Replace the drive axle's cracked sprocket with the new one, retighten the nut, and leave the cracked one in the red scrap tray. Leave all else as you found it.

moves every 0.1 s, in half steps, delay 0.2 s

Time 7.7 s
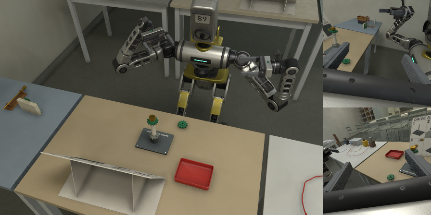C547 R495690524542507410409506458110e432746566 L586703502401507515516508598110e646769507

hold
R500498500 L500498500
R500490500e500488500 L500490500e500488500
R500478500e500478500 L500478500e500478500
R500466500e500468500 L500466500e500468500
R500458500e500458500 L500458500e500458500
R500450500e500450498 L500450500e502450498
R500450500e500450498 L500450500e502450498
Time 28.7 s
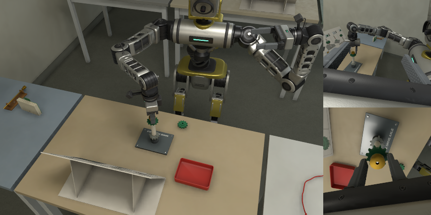C547 R484728446500600500484500599042e449685508 L587653481400507507507507599110e647719491

R500500500500540500500
R500500500500510500500
hold
hold
R500500500500500500481
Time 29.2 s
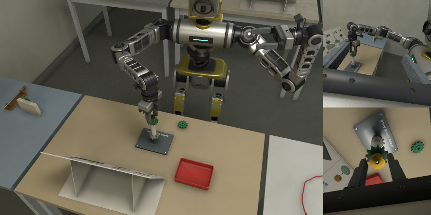C547 R484728446500600500552500585042e449685508 L587653481400507507507507599110e647719491

hold
hold
R500500500
R500500500500474500500
R500500500500430500500
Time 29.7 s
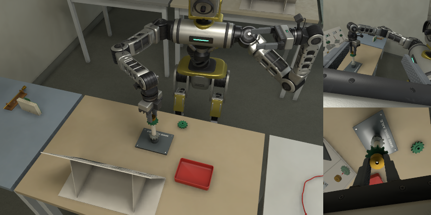C547 R484728446500600500552500585028e449685508 L587653481400507507507507599110e647719491

R500500500500400500500
R500500500500390500500
R500500500500388500500
R500500500500388500500
R500500500500390500500
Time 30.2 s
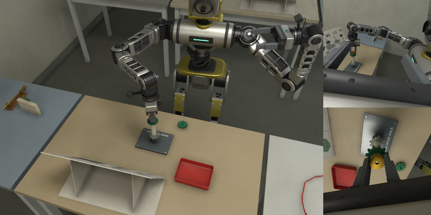C547 R484728446500600500478500597028e449685508 L587653481400507507507507599110e647719491

R500500498500390500500
R500500498498388500500
R500500498498388500500
R500500498498390500500
R500500498498390500500
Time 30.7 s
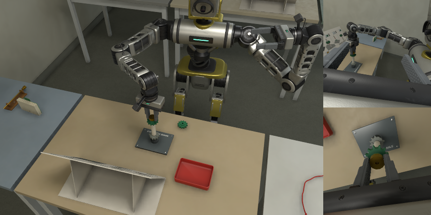C547 R484728446500600500404500528028e449685508 L587653481400507507507507599110e647719491

R500500498498390500500
R500500498498388500500
R502500498500388500500
R502500498500390500500
R502500498498390500500
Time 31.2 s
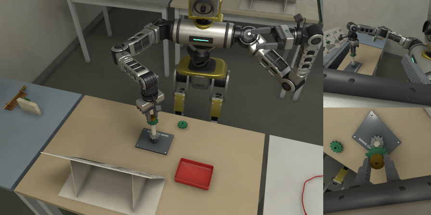C547 R484728446500600500428500431028e449685508 L587653481400507507507507599110e647719491

R502500500500388500500
R502500500500388500500
R502500500500388500500
R502500500500388500500
R502500500500390500500
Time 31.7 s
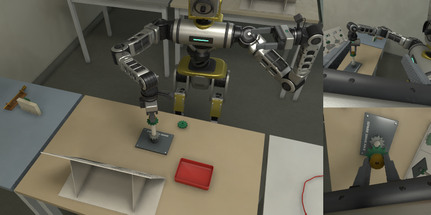C547 R484728446500600500525500403028e449686508 L587653481400507507507507599110e647719491

R502500500500390500500
R502500500500388500500
R502500500500388500500
R502500500500390500500
R500500500500414500500
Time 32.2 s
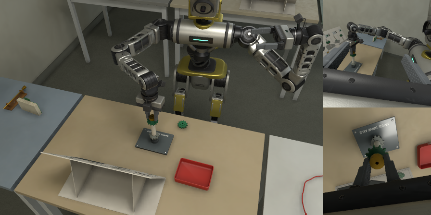C547 R484728446500600500597500474028e449686508 L587653481400507507507507599110e647719491

R500500500500458500500
hold
hold
R500500500500500500514
hold
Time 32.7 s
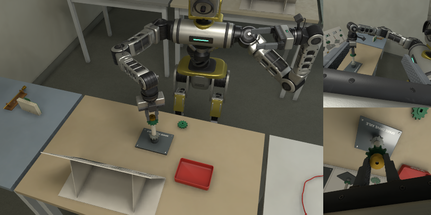C547 R484728446500600500597500524028e449686508 L587653481400507507507507599110e647719491

hold
hold
R500500500500508500500
R500500500500548500500
R500500500500590500500
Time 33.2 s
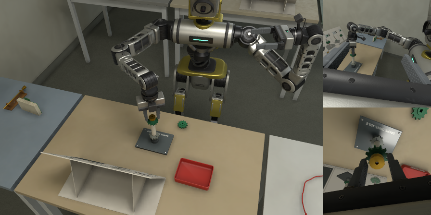C547 R484728446500600500597500523042e449686508 L587653481400507507507507599110e647719491

R500500500500608500500
R500500500500610500500
R500500500500610500500
R500500500500610500500
R500500500500612498500e498496502
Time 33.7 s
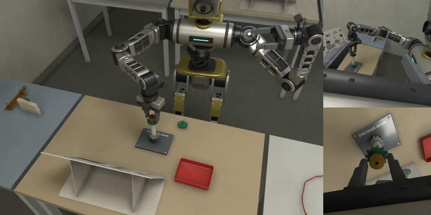C547 R484728446500600500580500440042e449686507 L587653481400507507507507599110e647719491

R500500500500612498500
R500500500500610500500
R500500500500610500500
R500500500500610500500
R500500500500610500500
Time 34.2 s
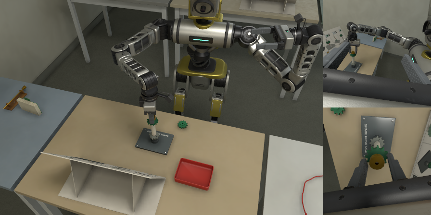C547 R484728446500600500487500401042e449685508 L587653481400507507507507599110e647719491

R500500500500612500500
R500500500500612500500
R500500500500610500500
R500500500500610500500
R500500500500610500500
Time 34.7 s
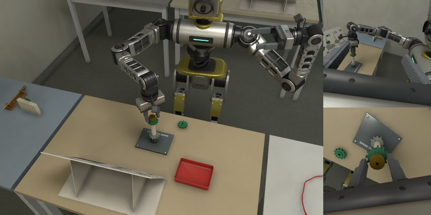C547 R484728446500600500407500462042e449685508 L587653481400507507507507599110e647719491

R500500500500610500500
R500500500500612500500
R500500500500612500500
R500500500500610500500
R500500500500610500500e500492500
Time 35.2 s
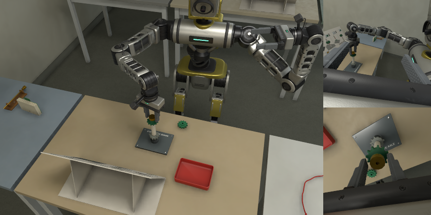C547 R484728446500600500422500562042e449686508 L587653481400507507507507599110e647719491

R500500500500612500500
R500500500500612500500
R500502500500610500500
R500500500500602498500
R500500500500564498500
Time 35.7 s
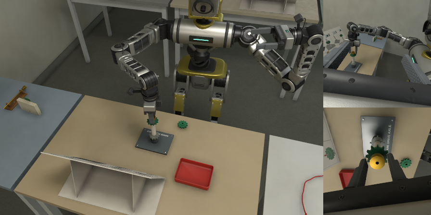C547 R484728446500600500506500600042e449685508 L587653481400507507507507599110e647719492

R500500500500522500500
hold
hold
R500500500500500500481
hold
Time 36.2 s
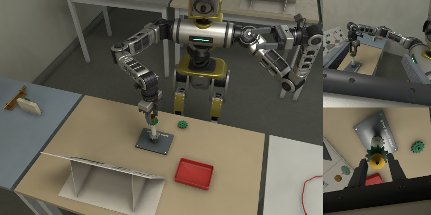C547 R484728446500600500552500585042e449685508 L587653481400507507507507599110e647719492

hold
hold
R500500500500492500500
R500500500500452500500
R500500500500410500500
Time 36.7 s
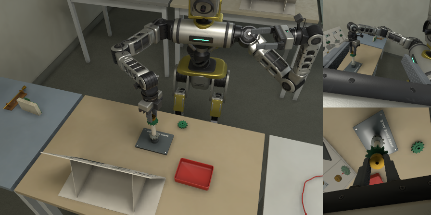C547 R484728446500600500552500586028e449685508 L587653481400507507507507599110e647719492

R500500500500394500500
R500500500500390500500
R500500500500388500500
R500500500500390500500
R500500498500390500500
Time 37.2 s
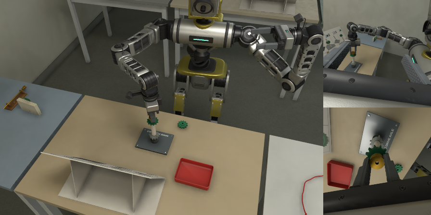C547 R484728446500600500468500595028e449685508 L587653481400507507507507599110e647719492

R500500498500388500500
R500500498500388500500
R500500498498390500500
R500500498498390500500
R500500498500388500500
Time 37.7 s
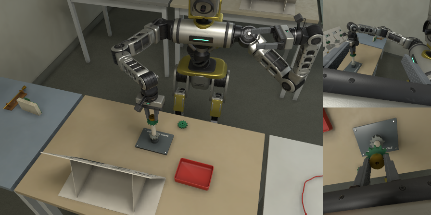C547 R484728446500600500404500529028e449685508 L587653481400507507507508599110e647719492

R500500498500388500500
R502500498498390500500
R502500498498390500500
R502500498498388500500
R502500498500388500500
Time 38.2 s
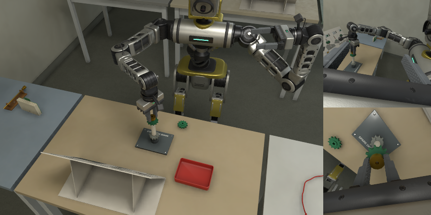C547 R484728446500600500435500424028e449685508 L587653481400507507507507599110e647719492

R502500498500388500500
R502500500498388500500
R502500500500388500500
R502500500500388500500
R502500500500390500500
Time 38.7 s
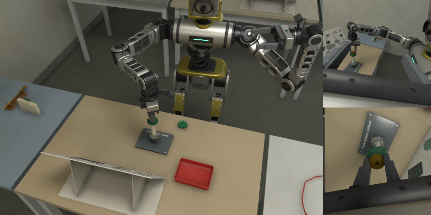C547 R484728446500600500525500403028e449685508 L587653481400507507507507599110e647719492

R502500500500390500500
R502500500500388500500
R502500500500388500500
R502500500500396500500
R500500500500436500500
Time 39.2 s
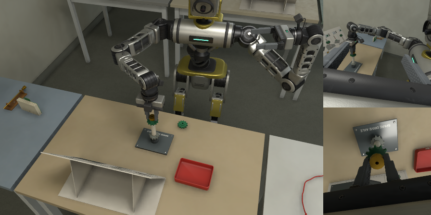C547 R484728446500600500599500485028e449685508 L587653481400507507507507599110e647719492

R500500500500478500500
hold
hold
R500500500500500500514
hold
hold
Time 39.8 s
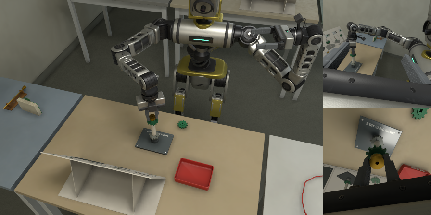C547 R484728446500600500597500524028e449685508 L587653481400507507507507599110e647719492

hold
R500500500500508500500
R500500500500548500500
R500500500500590500500
R500500500500606500500
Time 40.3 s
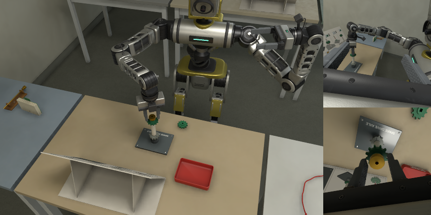C547 R484728446500600500597500523042e449685508 L587653481400507507507507599110e647719492

R500500500500610500500
R500500500500612500500
R500500500500610500500
R500500500500610498500
R500500500500612498500
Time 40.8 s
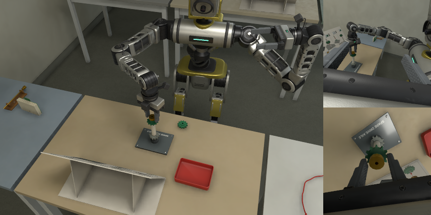C547 R484728446500600500573500432042e449686507 L587653481400507507507507599110e647719492

R500500500500612500500e500492500
R500500500500610500500
R500498500500610500500
R500500500500610500500
R500500500500610500500
